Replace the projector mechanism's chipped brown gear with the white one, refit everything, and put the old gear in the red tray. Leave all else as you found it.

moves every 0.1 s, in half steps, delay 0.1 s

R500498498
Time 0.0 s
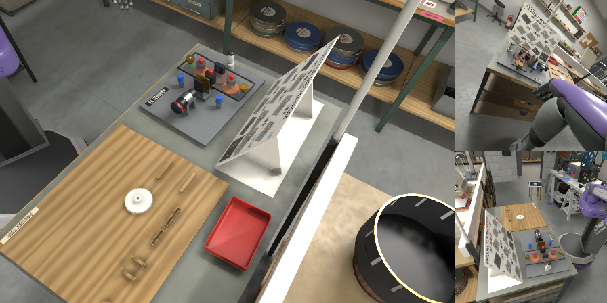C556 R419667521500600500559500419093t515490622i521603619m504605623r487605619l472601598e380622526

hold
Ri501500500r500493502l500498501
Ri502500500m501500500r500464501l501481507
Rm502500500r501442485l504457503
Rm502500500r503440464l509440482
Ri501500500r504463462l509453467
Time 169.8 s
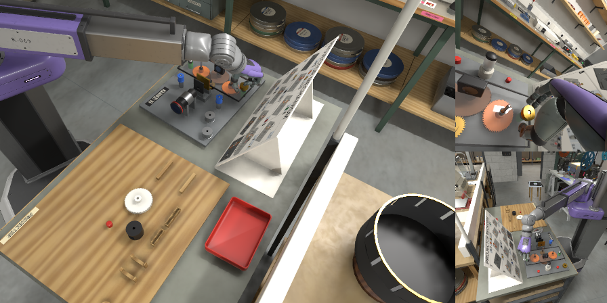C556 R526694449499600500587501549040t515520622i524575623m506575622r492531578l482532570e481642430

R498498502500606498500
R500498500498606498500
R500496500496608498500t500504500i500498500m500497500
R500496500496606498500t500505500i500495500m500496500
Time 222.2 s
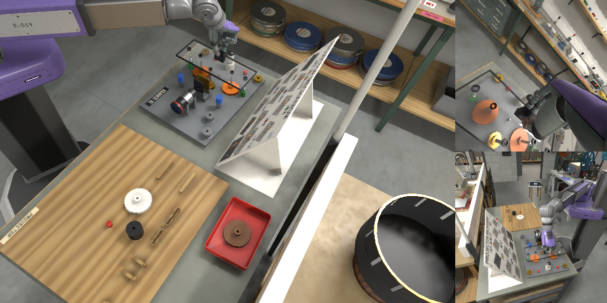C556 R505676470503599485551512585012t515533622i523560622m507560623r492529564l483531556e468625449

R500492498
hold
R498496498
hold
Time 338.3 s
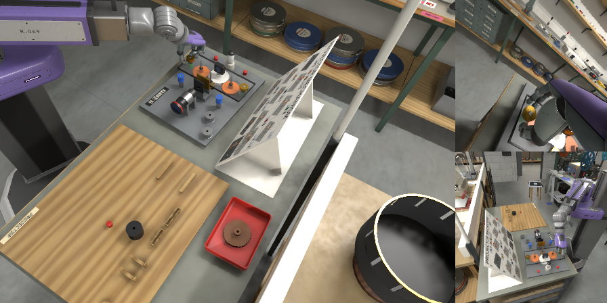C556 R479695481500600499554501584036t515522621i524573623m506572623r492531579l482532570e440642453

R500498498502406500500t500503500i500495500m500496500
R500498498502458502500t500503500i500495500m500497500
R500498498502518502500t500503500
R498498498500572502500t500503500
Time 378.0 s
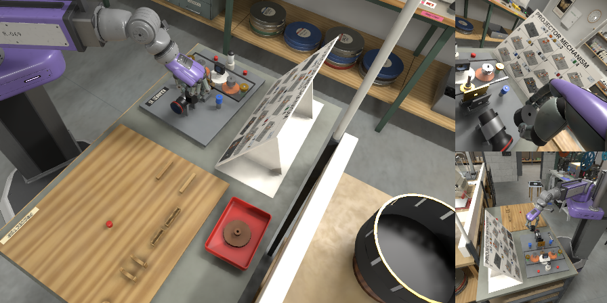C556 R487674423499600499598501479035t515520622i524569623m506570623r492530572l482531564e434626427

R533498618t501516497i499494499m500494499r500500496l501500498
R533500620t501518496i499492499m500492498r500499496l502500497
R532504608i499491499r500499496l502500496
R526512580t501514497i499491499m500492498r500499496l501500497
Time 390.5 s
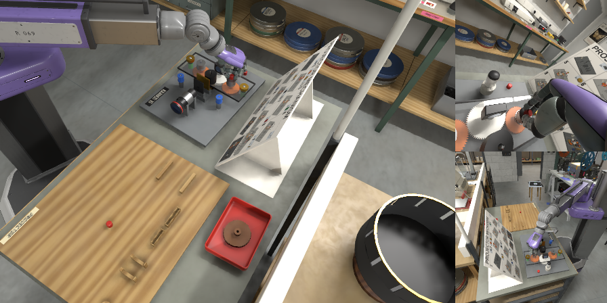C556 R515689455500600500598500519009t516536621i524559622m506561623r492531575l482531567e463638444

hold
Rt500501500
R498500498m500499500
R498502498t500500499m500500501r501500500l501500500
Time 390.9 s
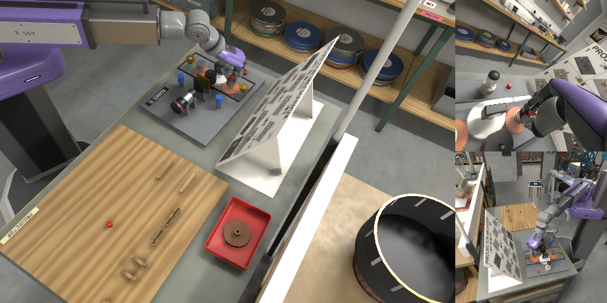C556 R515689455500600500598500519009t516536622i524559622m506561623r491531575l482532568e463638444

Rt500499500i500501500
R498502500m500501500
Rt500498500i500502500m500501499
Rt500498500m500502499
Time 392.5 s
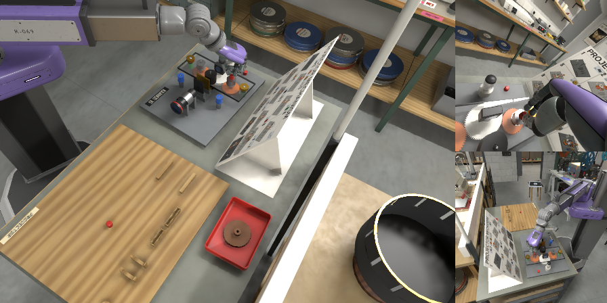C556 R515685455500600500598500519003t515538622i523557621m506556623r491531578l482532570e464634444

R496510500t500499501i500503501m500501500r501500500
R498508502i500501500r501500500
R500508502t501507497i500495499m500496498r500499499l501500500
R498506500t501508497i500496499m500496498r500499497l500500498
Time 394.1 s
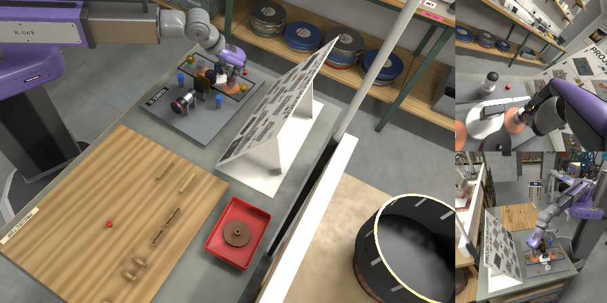C556 R515688455500600500598500519001t515540621i523557622m506554623r492530572l483532564e464637444

R500494500r499500500l501500500
Rt500499499i500502500m500502500r500500499l500500499
R498498498t501499500m500503501
R498504498t501496500i500505501m500506500l500500501
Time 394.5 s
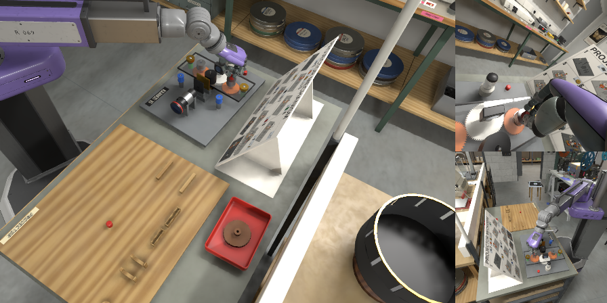C556 R516687456500600500598500519004t514537621i523558622m505555622r492530572l483531564e464636444

R500510498t501500500i501500500m500502500r500500502l500500502
R500512498i500498500m500501500
R500510498t500503500i500499500m501498500r499501505l500501506
R500508500t501508498i500498499m501496498r499500501l501500502
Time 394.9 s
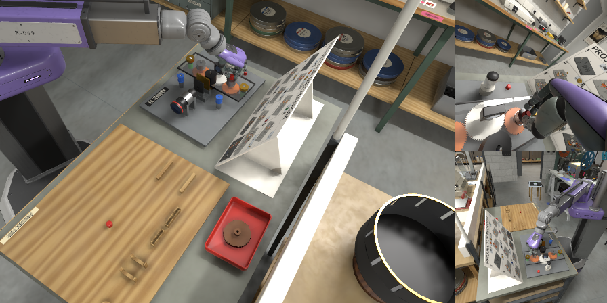C556 R516688455500600500598500519009t515535621i523559622m505559623r492530574l482531565e464637444

Rt501510497i500497499m500496498r500499496l501500497
R498502500r500499496l502499496
Rr500499496l502500496
Rr500499496l501500496
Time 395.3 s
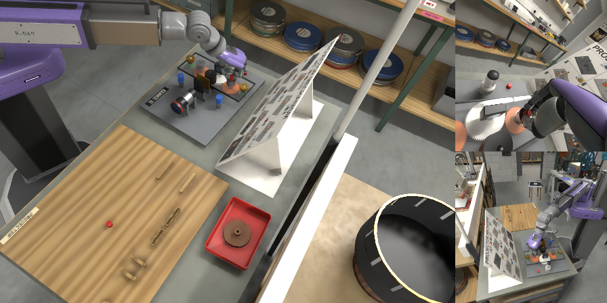C556 R516689455500600500598500519008t515535622i524559622m506557622r492530573l483531564e464638444

Rm500497499r500499496l501499496
R500500500r500499496l500500496
R500498500r500499496
R498496498
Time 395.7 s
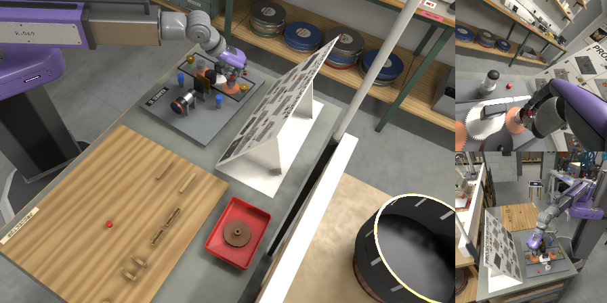C556 R516689455500600500598500519008t515535622i524559622m506558622r492528569l484530559e464638444

R498494498r500500496l500500499
hold
Rt501508498i499498500m500498499
Rt501509497m500497499r500501498
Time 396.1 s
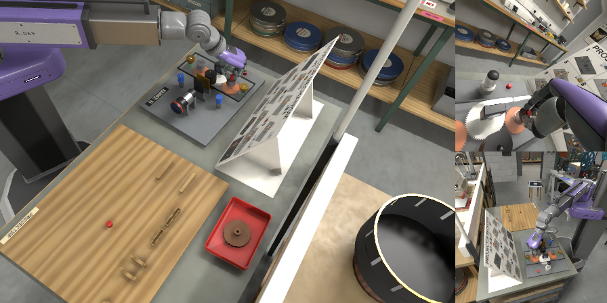C556 R516689455500600500598501519008t515536622i524559622m506558622r492528566l483531557e464638444

hold
Ri500497499r500501498
Rt501508497
Rt501507498i500498500m500497499l501500501
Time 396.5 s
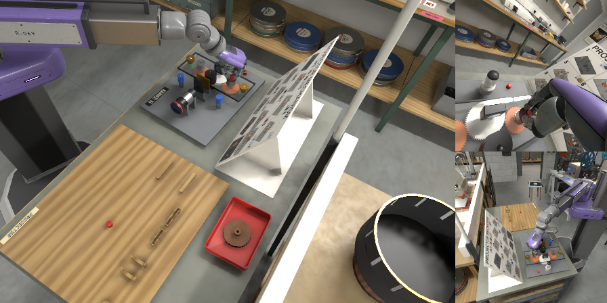C556 R515689455500600500598500519008t515536622i524559622m506558623r492529564l483531557e464638444

Rt501509497i499497500
hold
Rt501505498i500499499m500498499r500500499
Rt500500499i501500500m500500499r500500499l499500500
R498500500t500499500i500501500m500501500r499500500l499500500
Ri500501500m500501500r499500500l501500500
R498498500t500499500i500502500m500501500r501500500l501500500
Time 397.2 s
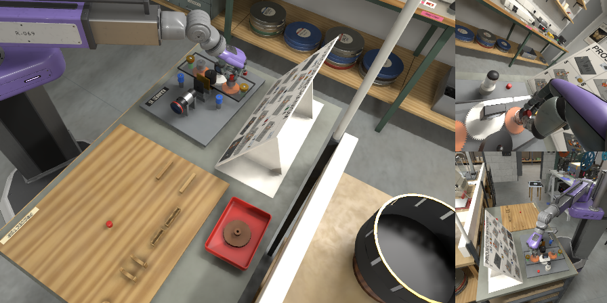C556 R516689455500600500598500519011t515534622i524560622m506559623r492529564l482531557e464638444

R498494500i500502500m500502500r501500500
R496480494500502500500t500495500i500506500m500506500l500500501
R491456487500504500500t500494500i500508500m500508500r499500503l500500502
R479442462500508500500r499501510l500500508
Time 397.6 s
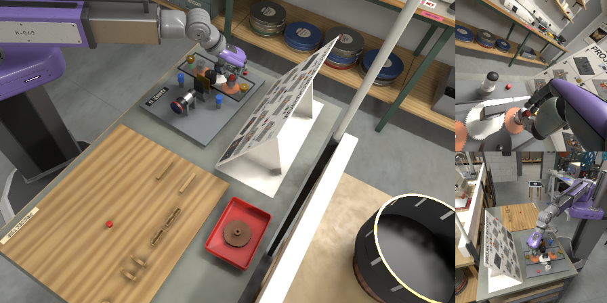C556 R515687455500600500598500518018t515531622i524564622m506563623r493529565l483531557e464637444

R461446433500510500500l500500508
R449462408500510500500i500500501l500501509
R444482394500510500500r499502505l500502507
R441494388500510500500i500499500r499501503
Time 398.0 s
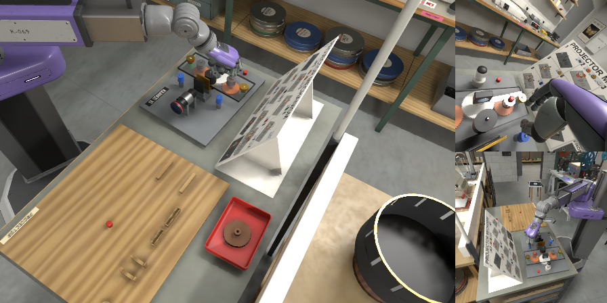C556 R508678442500600500599500512026t515527622i524569623m506568623r492530575l483531567e457629436

R441496390500510500500
R439494392498508500500
R439492392498508500500l500500501
R440494394498508500500
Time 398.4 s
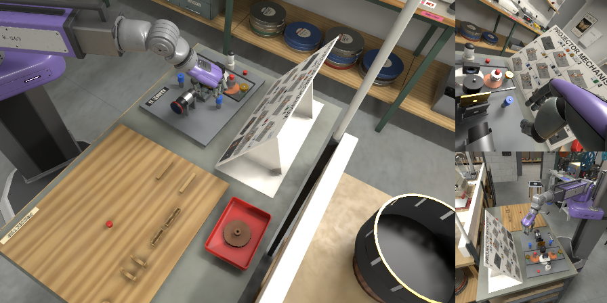C556 R496677421500600500600500506026t515527622i524568623m506568623r491531578l482532569e445628420

R442496398500510502500
R440500398500510502500
R434502399500510500500
R432502397498508500500
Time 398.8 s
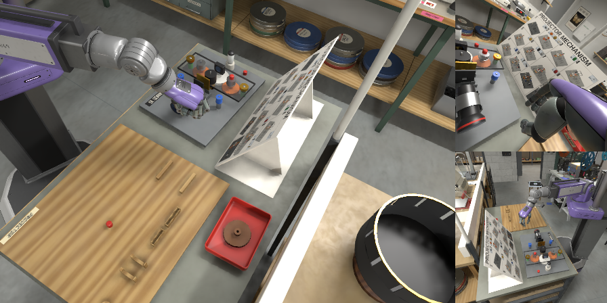C556 R485677401500600501600500500026t515527622i524568623m506568623r491531578l482532570e434628405

R432500397498508500500
R434498395498508502500
R432498395498510502500
R434498395498510502500
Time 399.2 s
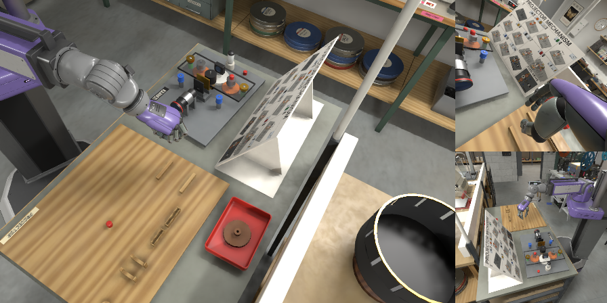C556 R471677380500600500600500494026t515527622i524568623m506568623r491531578l482532570e422629391

R436498397500508500500
R434500397500508500500
R430504395498508500500
R428510397498508502500
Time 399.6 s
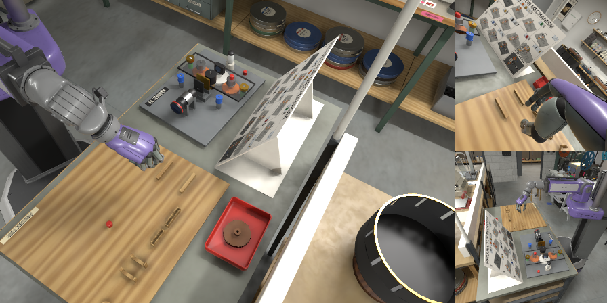C556 R458677361501600501599499488026t515527622i524568623m506568623r491531578l482532570e411629376

R426516399498508502500
R428526405500510502500
R435538415500510500500
R446556428498510500500
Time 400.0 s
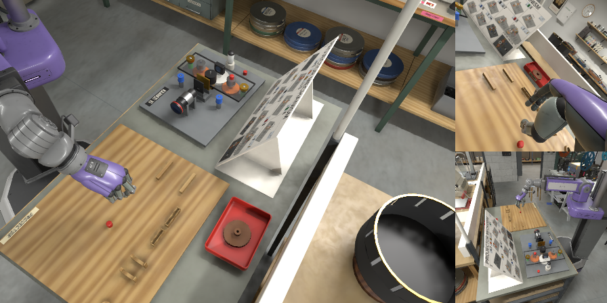C556 R445681342500600501598500482026t515527622i524568623m506568623r491531578l482532570e400631362

R460574445498510500500
R475576466498508502500
R489562483
R498538496
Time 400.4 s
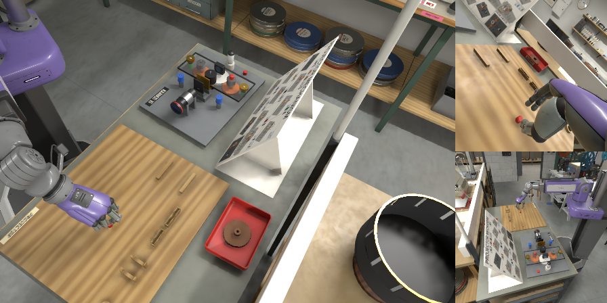C556 R437695332500600501597500477026t515527622i524568623m506568623r491531578l482532570e394642354

R500516500498502500500
hold
R498498500
hold
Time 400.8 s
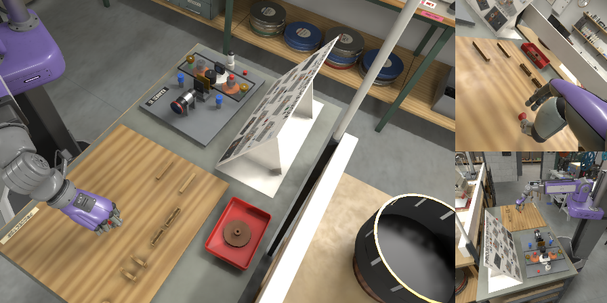C556 R438699332500600500597500476026t515527622i524568623m506568623r491531578l482532570e394646354

hold
R500510500
R500520500t500501500m500499500
R500526498t500505500i500496500m500496500
R498520498m500496500
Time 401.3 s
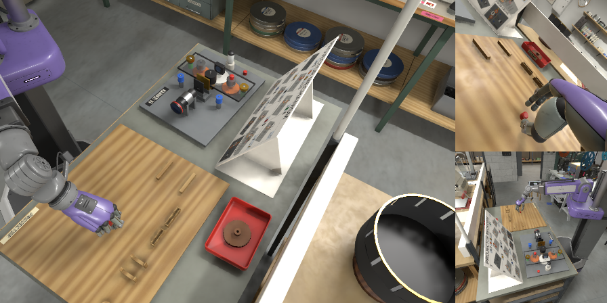C556 R438701331500600500597500476025t515528622i524568623m506567623r491531578l482532570e394647354

R498512500t500504500i500496500m500495500
Rt500504500i500496500m500495500
Rt500501500m500499500
Rt500504499i499498500m500499500r500500499
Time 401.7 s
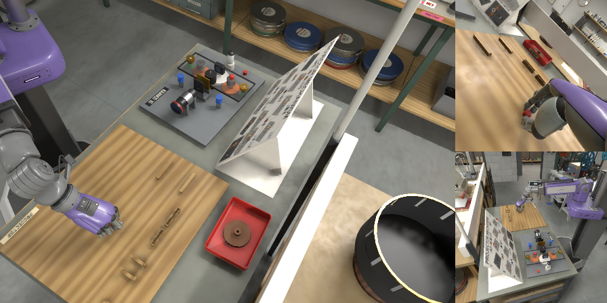C556 R438704331500600500597500476013t515533622i524562623m506561623r491531578l482532570e394650354

Rt500500501i499500500m500499500r500501500
R500496500t500501500i500499500m500499500
R500484498t500505498i500496499m500497499r500500498l501500500
R498468498t501511496i500493498m500495498r500499496l501499497
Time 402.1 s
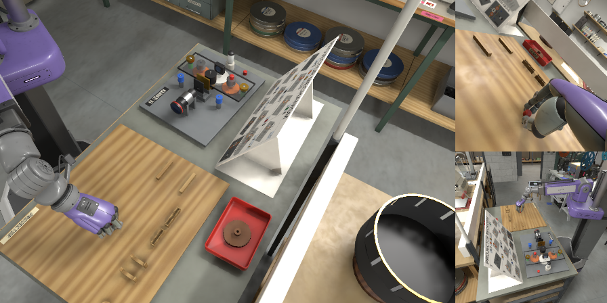C556 R438703331500600500597500476011t515535622i523561623m506561623r491532578l482532570e395650354

R496460498t501511496m500494498l502499496
R496462500i499495499r500499496l502499496
R498476500r500499496l502500496
Rr500499496l501499496
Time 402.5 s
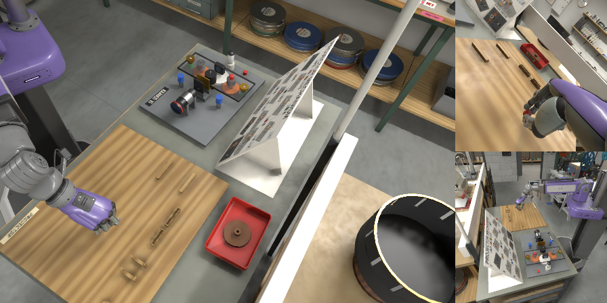C556 R438696331500600499597500476007t515537621i524559622m506559623r491531575l483531565e394644354

R498498500t501508497r500499496l501499496
Rt501505498i499497499m500497498r500499496l500500497
Rt501503499i499498500m500498499r500499496
R498488502t501502500i500499500m500499500r500500496l500501500
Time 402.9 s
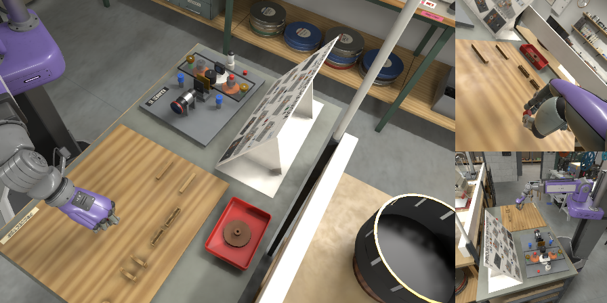C556 R438696331500600500597500476008t515536621i523559622m507559622r491529570l484530560e394644354

R500470504t500502500i500499500r500500498l500501503
R511448515500498500500i500499500r500501500l500501504
R527428534t500502499i500501500m499500500r500500502l500501504
R545426557502498500500t500501499r500500502l500500504
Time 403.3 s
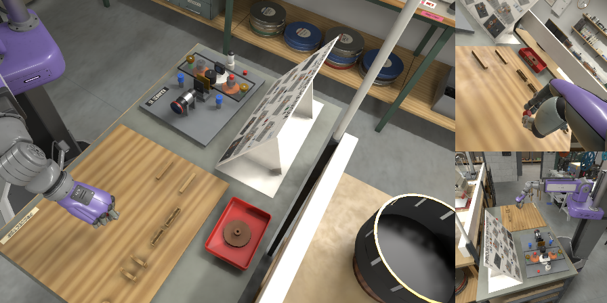C556 R439689333500600499597500477009t515535622i524559622m507560623r492530570l483531562e395639355

R558440578r500500502l500500504
R569462587500498500500i500499500r500501502l500500504
R577478588500498498500t500503499i500498499m501498499
R575490584t501505499i499497500r500500498l501500500
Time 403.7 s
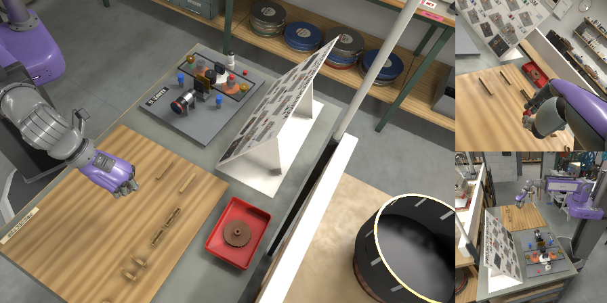C556 R451679348499600499597501477010t515535621i524560622m506560623r492530574l482531566e404630366

R569498587502498498500t501506498i499497499m500497498r500499496l501500497
R563498589t501510497i499495499m500495498
R563496591r500499496l501500496
R561496593502498500500r500499496l501500496
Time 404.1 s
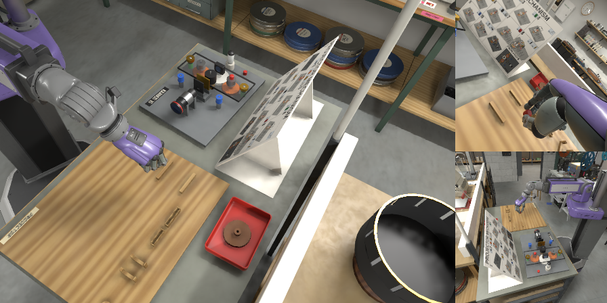C556 R466678365499600500598500478008t516537621i524559622m506559622r492530571l483531563e415629379

R562500595t500508497r500499496
R560500602500496498500t500505498i499497499m499497499r500499496l501500497
R558498604t500503499i500499500m499498499r500500497l501500499
R552496606t500502500m500499500l501500502
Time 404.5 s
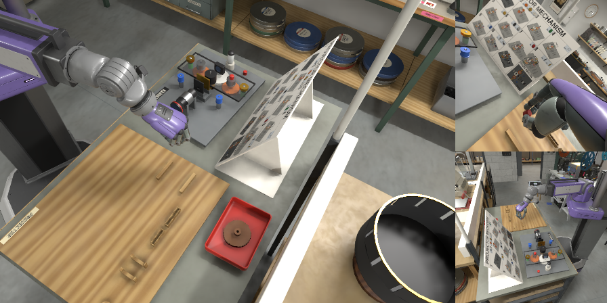C556 R478678384499600499598500480008t515536621i524559622m506559622r492528567l483531558e426629393

R548494607t500501500i500499500r499501501l500500504
R543494609502498500500m501500500r499501503l500501505
R541496609t500501499i499500500r499501504l500501505
R533500610m500500499r500501503l500501505
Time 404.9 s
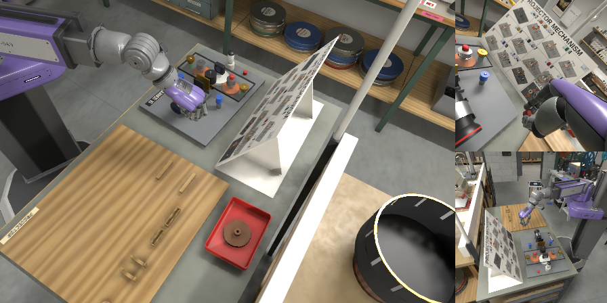C556 R488678405499600499598501481009t515535622i524559622m507560623r492529569l483531562e435629410

R523500611502498498500r500500503l500501505
R517496613502496498500t501502500m499499500r500500502
R515492613t501506498i500497499m499497499r500500499l501500501
R515492615t501511497i500495499m500495499r500499496l501499497
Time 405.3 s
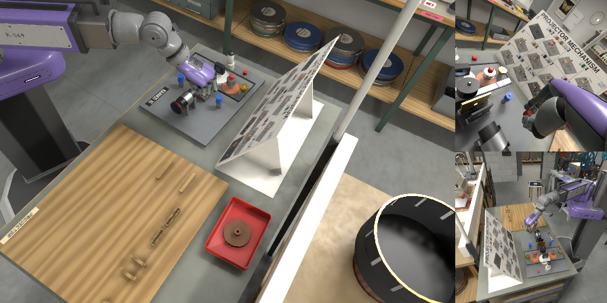C556 R493678427500600500598500482010t515535622i523560622m506560622r492530574l482532566e440629427

R513498615500498500500t501510497m500495498
R515504609t501509497i499495499r500499496l501500496
R516508599t500507497i499496499r500499496l501500496
R512514577502498500500t500504498i499497499m500497498r500499496
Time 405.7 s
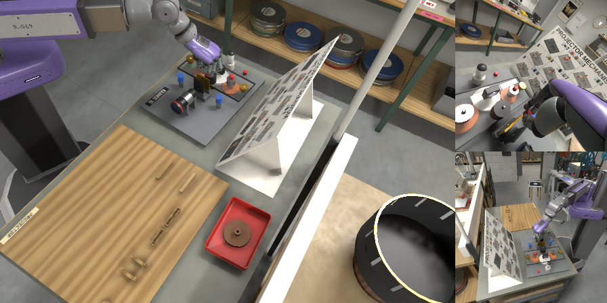C556 R497678449500600499599500483007t516537621i524559622m506559622r492529570l483531562e443629445

R506520548t500503499i500499500m500498499r500500497
R499522518t500502500m500499500l501500501
R496516504t500501500i499500500m500500501r500501501l501500503
R496508498r499501503l500501505
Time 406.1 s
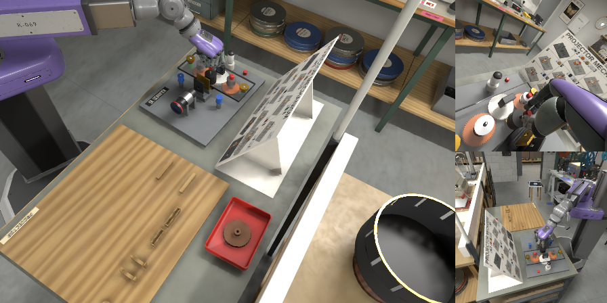C556 R498682458500600500599500484009t515535622i524559622m506559622r492529567l483531560e445632454

R496502498t500501499i500501500r499501503l500501505
Rm500500499r499501503l500501505
Rr500501502
Ri500499500m500499499r500500502l500500503
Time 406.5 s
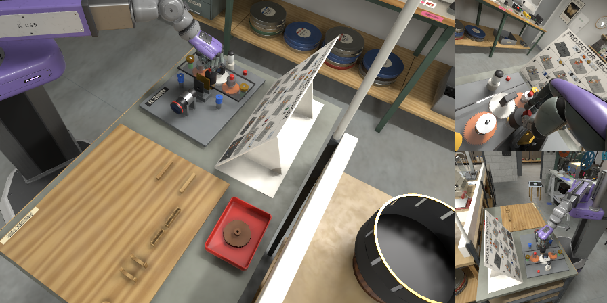C556 R498683458500600500599500484010t515535621i524560622m506560623r491530573l483531565e445633454

Rt500505499i500497499m500497499r500500499l500500501
Rt500509497i499495499m500495498r500499496l501500498
Rt501510497i499495499m500495498l502500496
Ri499495499r500499496
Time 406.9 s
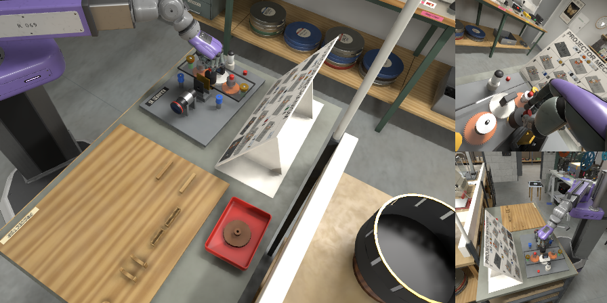C556 R498683458500600500599500484008t515536621i524559622m506559622r492530572l483531564e445633454

Rt501508497r500499496l501500496
R498502500t500506498i499497499m500497499r500499496l500500496
R500504500t500504499i499499500r500499496l500500498
R500506500t500502500m500498500r500500498l500500501
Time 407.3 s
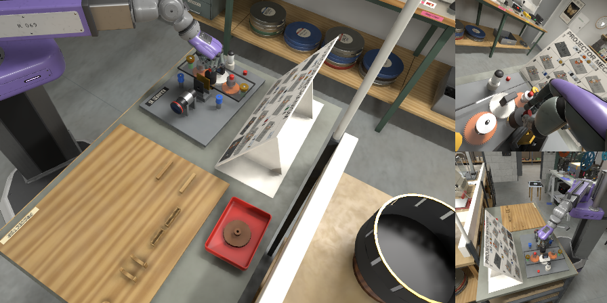C556 R498683458500600500599500484008t515536621i524558622m506559622r492529568l483531559e445633454

R500506498t500501500i500499500m500499500r500501500l501500503
R498508498i501500500r500501502l501500505
R498508498t500501499r500501503l500500505
R498510500r499501503l500501505
